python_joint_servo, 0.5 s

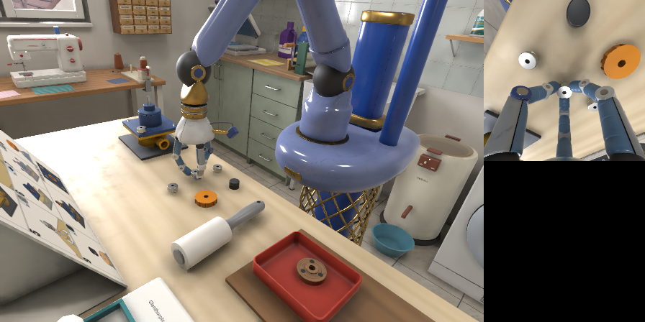R joints 8 28 -7 117 5 35 -32, 455 -94 27, 0 0 -100, 97 24 0, 19, tips 0 -18 146, 16 9 146, -15 8 146. Torso joints 559. Base. Camera 801 448 410, -60 -64 -48, -75 65 6
arm.servo_j([0.136, 0.486, -0.116, 2.041, 0.090, 0.619, -0.556])
arm.gripper.move(0.019)
arm.move_thumb(0.000, -0.018, 0.146)
arm.move_index(0.016, 0.009, 0.146)
arm.move_middle(-0.015, 0.008, 0.146)
torso.move(0.559)
base.move(0.000, 0.000, 0.000)

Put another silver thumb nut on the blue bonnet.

arm.servo_j([0.143, 0.372, -0.130, 2.005, 0.066, 0.767, -0.565])
arm.gripper.move(0.004)
arm.move_thumb(0.000, -0.008, 0.141)
arm.move_index(0.002, 0.000, 0.139)
arm.move_middle(-0.001, 0.001, 0.139)
